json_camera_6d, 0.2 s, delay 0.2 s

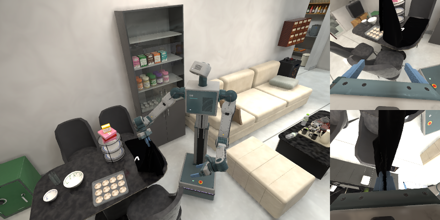R -123 280 1345, 41 91 5, 65 -33 69, 7. L 221 448 1225, -75 39 54, 47 -25 84, 110. Camera 2162, -8 -83 -55
{"right": {"position": [-0.123, 0.280, 1.345], "rotation": [-0.640, 0.253, 0.725, 0.648, -0.329, 0.687], "gripper": 0.007}, "left": {"position": [0.221, 0.448, 1.225], "rotation": [-0.468, -0.884, -0.005, 0.471, -0.254, 0.845], "gripper": 0.110}}

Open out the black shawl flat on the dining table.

{"right": {"position": [-0.099, 0.304, 1.327], "rotation": [-0.664, 0.270, 0.697, 0.612, -0.340, 0.714], "gripper": 0.004}, "left": {"position": [0.222, 0.449, 1.224], "rotation": [-0.467, -0.884, -0.005, 0.471, -0.254, 0.845], "gripper": 0.110}}
